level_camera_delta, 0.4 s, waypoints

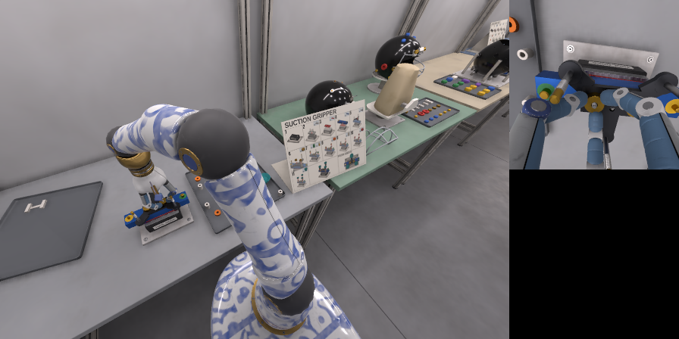R -312 539 363, 0 100 0, -99 0 -13, 18, tips 0 -17 146, 17 7 146, -12 10 145. Base. Head -30 47. Camera 657, 0 73 68, 100 0 0

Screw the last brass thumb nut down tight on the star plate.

R500499500500500500508t500495500i504503501m497502499
